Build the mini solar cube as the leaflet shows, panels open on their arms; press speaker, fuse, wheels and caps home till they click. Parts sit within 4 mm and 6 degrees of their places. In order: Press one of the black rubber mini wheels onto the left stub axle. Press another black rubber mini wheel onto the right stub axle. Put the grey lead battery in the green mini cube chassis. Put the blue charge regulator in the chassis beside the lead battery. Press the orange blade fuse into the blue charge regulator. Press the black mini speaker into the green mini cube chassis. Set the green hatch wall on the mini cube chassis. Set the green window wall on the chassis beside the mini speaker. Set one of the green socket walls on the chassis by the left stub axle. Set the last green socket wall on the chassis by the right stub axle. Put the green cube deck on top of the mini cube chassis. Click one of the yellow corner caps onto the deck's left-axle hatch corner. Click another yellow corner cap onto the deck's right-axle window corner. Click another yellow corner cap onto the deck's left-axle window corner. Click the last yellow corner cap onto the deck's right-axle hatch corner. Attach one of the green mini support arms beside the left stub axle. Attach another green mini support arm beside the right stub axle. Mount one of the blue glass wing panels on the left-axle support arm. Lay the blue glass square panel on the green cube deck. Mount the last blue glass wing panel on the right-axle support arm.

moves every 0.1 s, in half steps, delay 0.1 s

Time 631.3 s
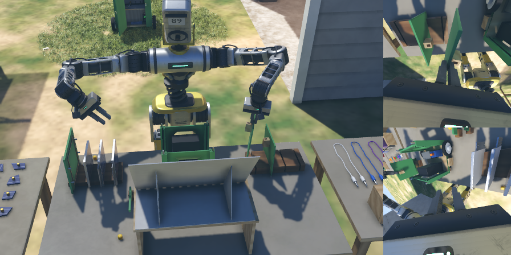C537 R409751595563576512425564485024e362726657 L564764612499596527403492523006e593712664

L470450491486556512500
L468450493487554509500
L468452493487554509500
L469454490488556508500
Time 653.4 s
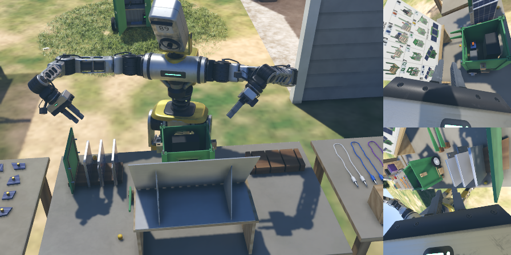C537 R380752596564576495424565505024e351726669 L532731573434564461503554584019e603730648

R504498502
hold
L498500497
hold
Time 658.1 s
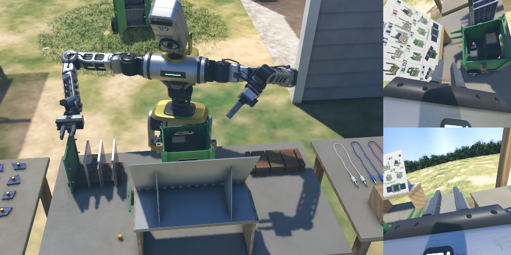C537 R369763580510500401401500490030e349737701 L532731573435564460502554584019e603730648

R561542589e517500556
R564544597e514494553
R565544603e518488551 Le502500499
R559544608e515478540
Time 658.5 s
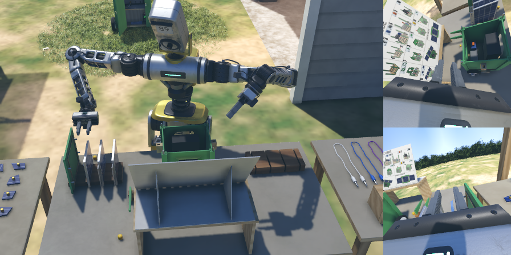C537 R382771599510500400400500490030e352737712 L532731573435564460502554584019e603730648

R538540609500498500500e515460529
R514536609e514446524
R481528596e518446526
R448518579e522448529
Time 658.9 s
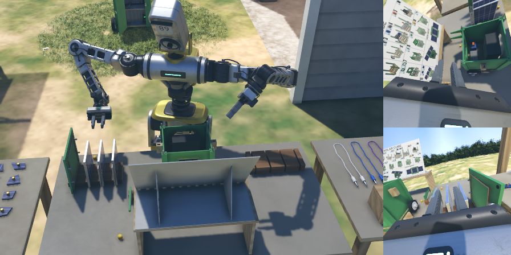C537 R390780623510500400400500490030e355729720 L533731573435564460502554584019e603731648

R415508563
R395502545
R394506522
R407514498
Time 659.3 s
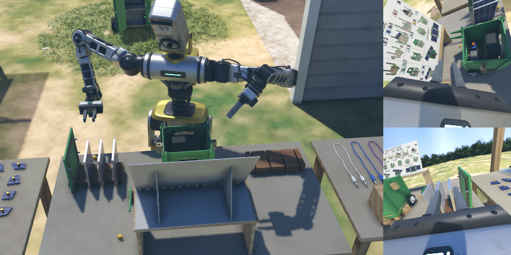C537 R373782637510500401401500490030e360719725 L532731573435564460502554584019e603730648

R434528470
R461540449
R487544434
R503544433
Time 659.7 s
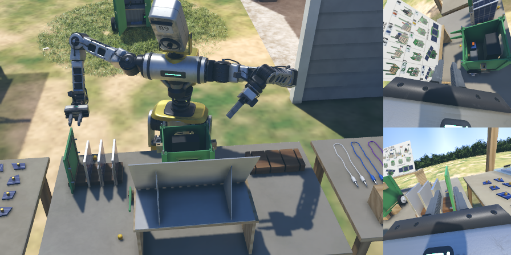C537 R358787632511500401401500489030e356723719 L532731573435564460502554584019e603730648

R509534450
R510520472
R505510487
R503504493
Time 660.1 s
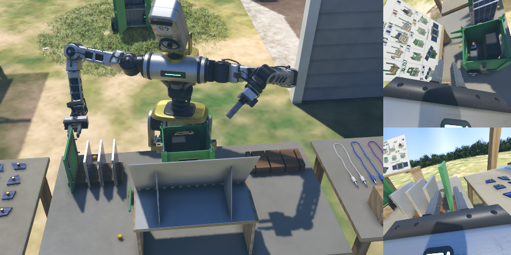C537 R359794621511500401401500489030e351731710 L532731573435564460502554584019e603730648

R501502497
hold
hold
R502514492
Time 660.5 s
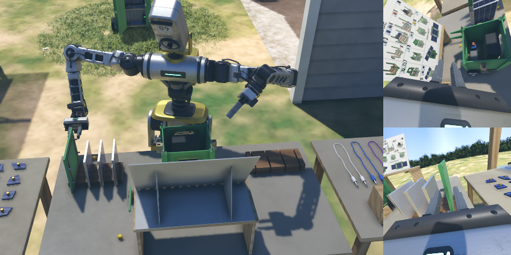C537 R360795620511500401401500489030e351732709 L532731573435564460502554584019e603730648

R505528482
R504536478
R502536482
R503530486
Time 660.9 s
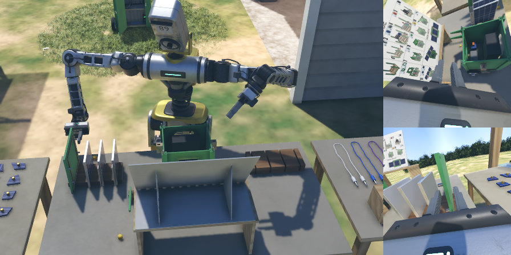C537 R360801617511500401401500489030e350736704 L532731573435564460502554584019e603730648

R500520490
R499510496
hold
hold
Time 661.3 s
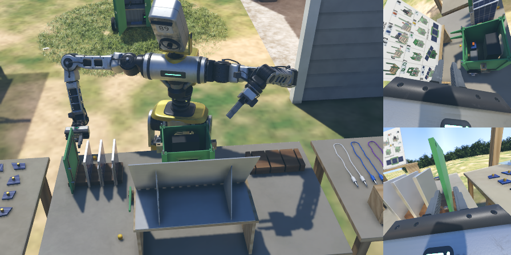C537 R360805615511500401401500489030e349739699 L532731573435564460502554584019e603730648

R500500500502500499470
hold
hold
hold
hold
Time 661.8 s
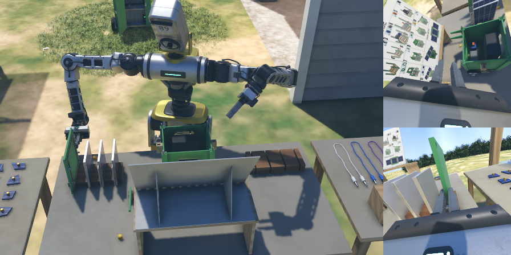C537 R360805615510501401401500490008e349739700 L532731573435564460502554584019e603730648

hold
R500476500
R502448499
R501418494e515462560
R501400487e522462572
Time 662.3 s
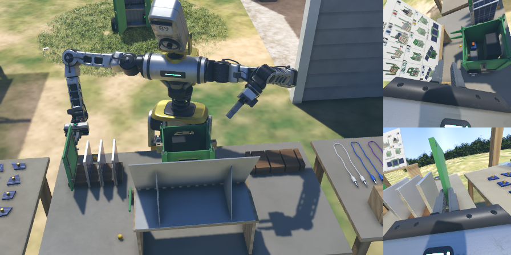C537 R361798615510502401401500490008e350736704 L532731573435564460502554584019e603730648

R504388473
R509384460
R516382453496498498500
R524382450495496496500
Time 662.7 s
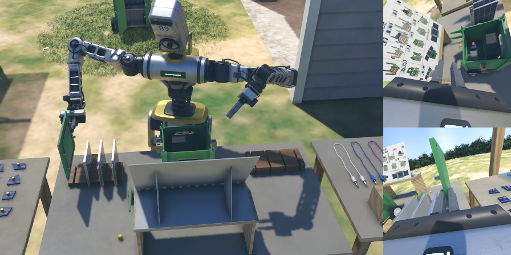C537 R362774608511502401401500489008e354728718 L532731573435564460502554584019e603730648

R537388451494494492500
R552396452495490486500e497516495
R572406456495486482500
R586416459493482478500
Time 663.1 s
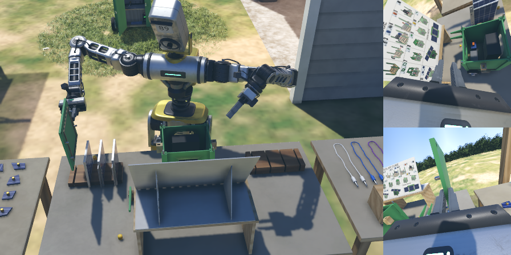C537 R371751597516499401402508484008e356728720 L532731573435564460502554584019e603730648

R598434462495478475500
R606446467495476472500
R609458472495474472500
R610464476498474472500
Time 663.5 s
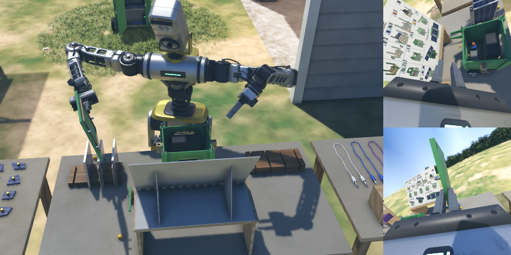C537 R393737590532492406409526467008e351732711 L532731573435564460502554584019e603730648

R612466477499472474500
R615466480502472474500
R611470482503470476500
R606476486505468475500
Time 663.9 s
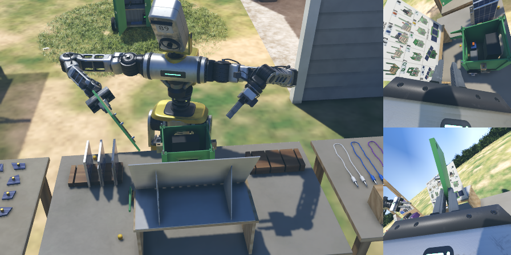C537 R417730585549486414424543450008e348736693 L532731573435564460502554584019e603730648

R600484487509466474500
R594494492512462475500
R584508496514460478500
R571522498520460479500
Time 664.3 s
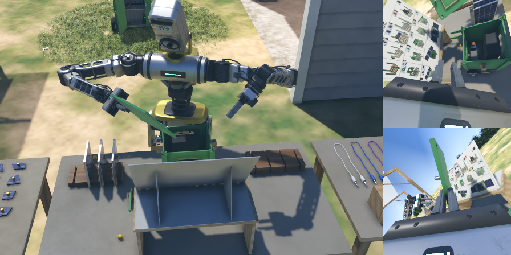C537 R438728582568482429450559437008e350744674 L533731573435564460502554584019e603730648

R558530504524460481500
R549538508525460483500e544598465
R544542511529460485500e543578471
R541546513531460489500
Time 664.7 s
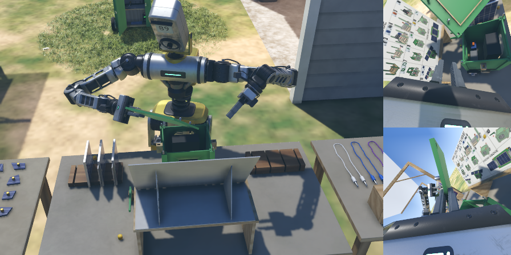C537 R451736583585484450478575438008e357763664 L532731573435564460502554584019e603730648

R540544516533460492500
R538544517538460496500
R536544517540460499500
R534548518542460501500
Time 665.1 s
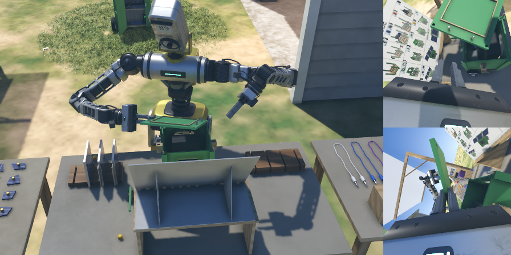C537 R459746587597491475497591458008e364770657 L532731573435564460502554584019e603730648

R533550516543462502500
R529550514542466505500
R524550510537472504500
R517550508527478504500
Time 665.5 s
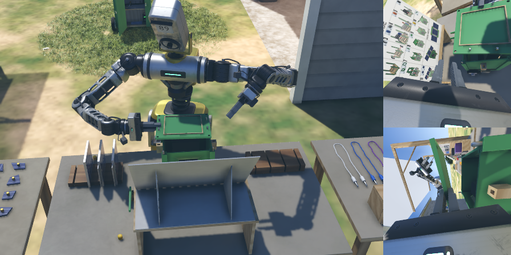C537 R465756590600498499502599485008e369770648 L532731573435564460502554584019e603730648

R511542505517488503500
R506530501508496502500
R503520501
R500510500
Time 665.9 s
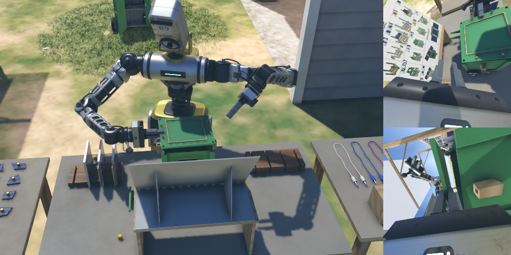C537 R468766591599501510500600500008e373771645 L532731573435564460502554584019e603730648

R500502500501498497500
R500500500
hold
hold
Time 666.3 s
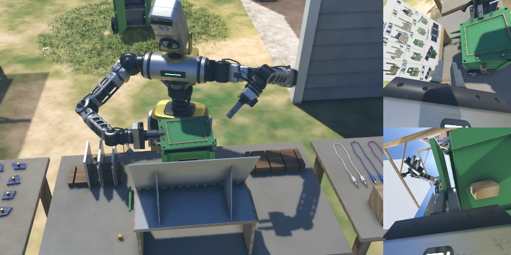C537 R468767591599500511500600500008e374772645 L532731573435564460502554584019e603730648

R501494497501504497500
R501490497501508497500
R502492496501506497500
R504498495
R504500495501502497500
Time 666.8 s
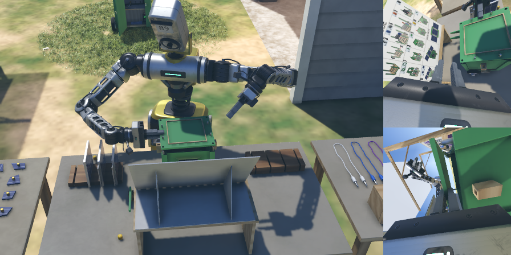C537 R468765591600500507500600500008e373772646 L532731573435564460502554584019e603730648

hold
R500500500
hold
hold
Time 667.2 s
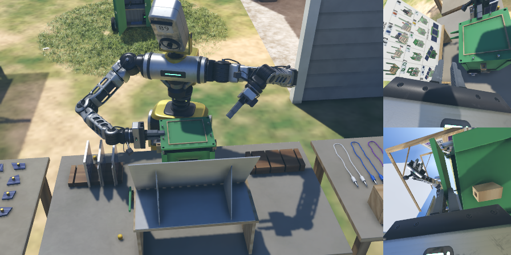C537 R469766590600499506501600500008e373773646 L532731573435564460502554584019e603730648

hold
R498504501
R499508503
R498508501
R500508500
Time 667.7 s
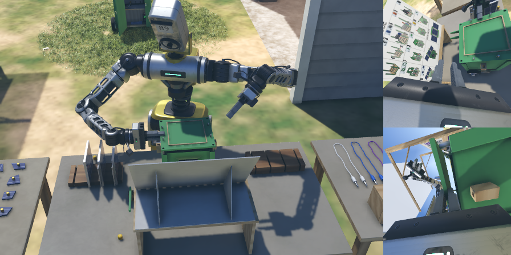C537 R469767590600499506501600500008e373773646 L532731573435564460502554584019e603730648

R500510500
R501512502
R500510500
hold
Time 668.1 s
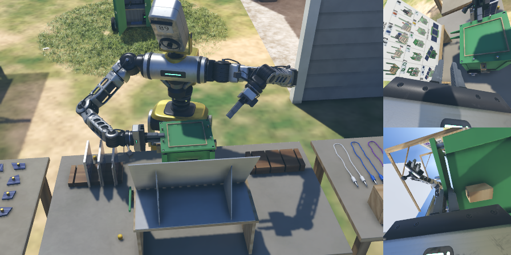C537 R469770590600499506501600500008e374774647 L532731573435564460502554584019e603730648

hold
R500498500499502503500
R500496500499502506500
R500496500499500506500
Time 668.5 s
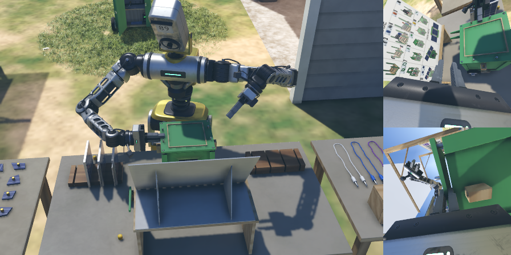C537 R469770590600501505499600500008e373774647 L532731573435564460502554584019e603730648

R500496500500500507514
R500498500501500504505
hold
hold
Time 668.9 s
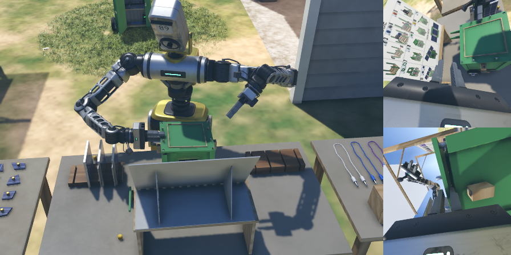C537 R469769590600506506494600500013e372771646 L533731573435564460502554584019e603730648

hold
R494498499
R487498499
R486500497
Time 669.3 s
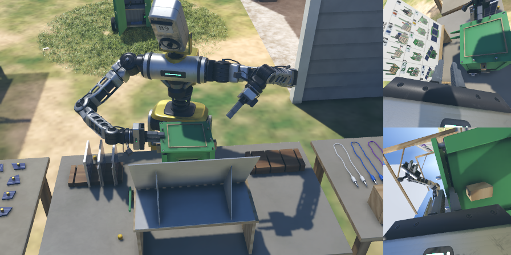C537 R468769590600505506495600500013e372771646 L533731573435564460502554584019e603730648

R489502498
R493504500501500497500
R494510499501500494500
R497516499501500494500
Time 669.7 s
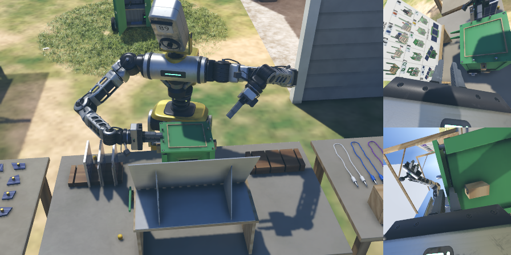C537 R466769590600503505497600500012e372772647 L533731573435564460502554584019e603730648

R497520499501500494500
R497522499
R497522499501500502500
hold
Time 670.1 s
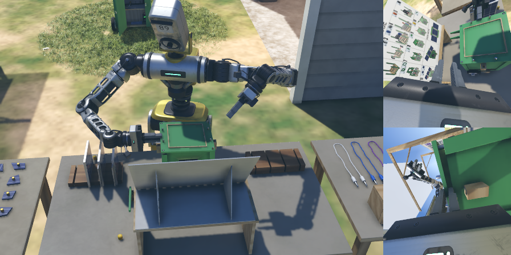C537 R466770590600498506502600500009e373774648 L533731574435564460502554584019e603730648

R499522498501500504500
hold
hold
R474522498 L517514486503498501522
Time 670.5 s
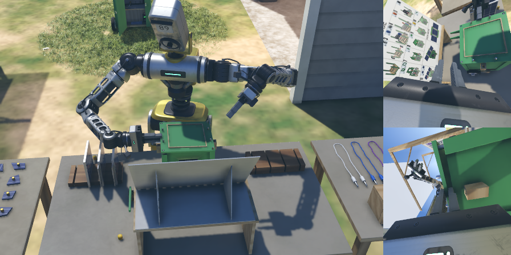C537 R466770590600496506504600500009e373775648 L532731574435564460502554584019e603730648

R449520493 L534532472506494501500
R430520490501508509500 L543552463511486502500
R427518485503520512500 L543566461518478502500
R433512480507536514500 L547580456523472501500
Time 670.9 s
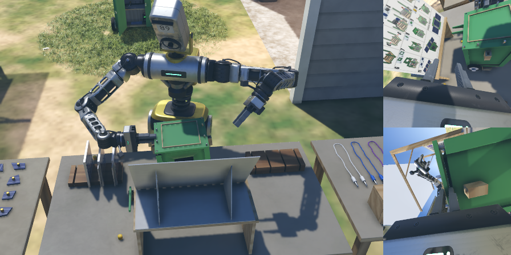C537 R458771589600498501502600500013e371774651 L540739568436566460495549587041e604732649

R451488478507548510500 L553588454524468503500
R464484479508554509500 L554594456525464505500
R464482476511558505500 L551596458526462506500
R464484476512558499500 L547598458525462505500
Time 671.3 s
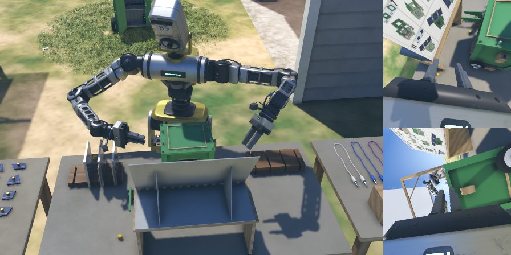C537 R448769584596505471496600506013e360768663 L550756559443571458475534591041e603733649

R467484477512558497500 L545598460522462504500
R467482477512554492500 L539596459521464505500
R463480477511550488500e488466508 L532596454519466504500e485500464
R459480479513550487500e485432496 L519602450517468503500
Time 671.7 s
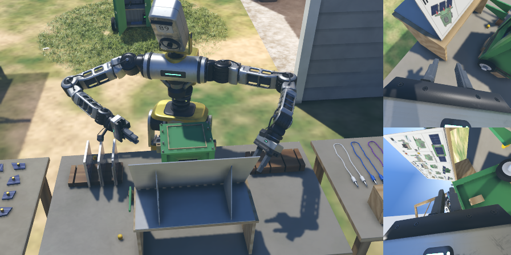C537 R440765579573507432505599516013e353757670 L561780549453577457447514583041e602735644

R450484476519558485500e488426489 L512606446515468504500
R444476478515558480500 L504612449512472504500
R453484484514548478500 L495610450509476503500
R457486486514540478500 L488596455507480503500
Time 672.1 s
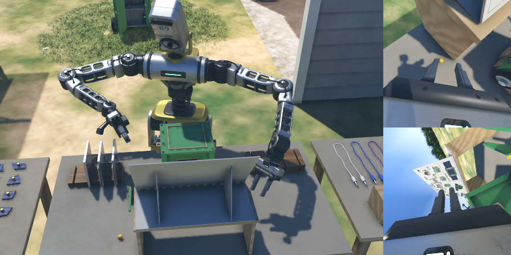C537 R431761575545508411525595521013e351746670 L563803538460581456429504571041e596737632

R459486487514536478500 L486578461506484501500
R462484487513534477500 L487556470503490501500
R463484489512530475500 L490538478501494502500
R463484489514524474500 L495520489
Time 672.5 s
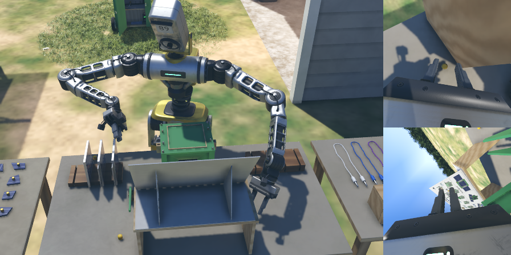C537 R422758572522512403546586521013e351745668 L560819530464582455423500563041e587744621

R463484489515520475500
R463486489517518476500
R464484490517516476500
R467484491519510475500
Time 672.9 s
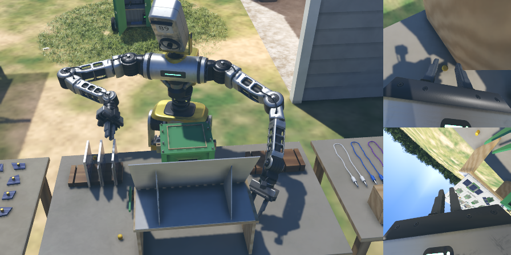C537 R414755570510521403565573523013e351743667 L560820530464582455422500563041e586746620

R467486491520506476500
R467486491523504477500 L500500500
R469486490524502479500
R472488490528498481500
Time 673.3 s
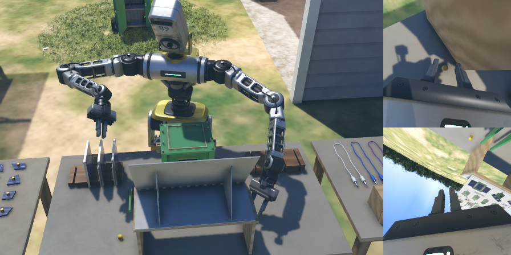C537 R407751568511534407577556530013e350739670 L560820530464582455422500563041e586746620

R472488495529496482500
R472486498530494484500
R469488497533492485500
R471488496534490486500
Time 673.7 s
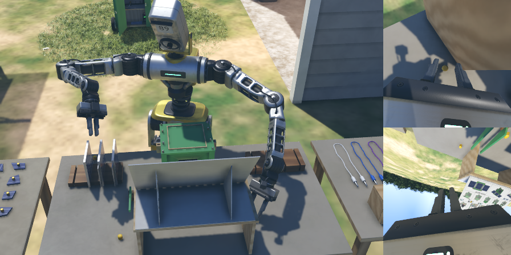C537 R400748566519552417582538543013e350735671 L560820530464582455422500563041e586746620

R473488496535488491500e507478478
R476488497536486492500
R474488498535484495500
R474488498535484498500
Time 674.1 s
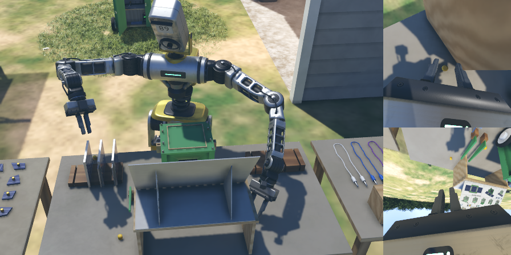C537 R394746566530570436579519558013e352730666 L560821530464582455422500563041e586746620

R473486499534484501500
R476488500531486503500
R481492501524488503500
R486496500517492503500
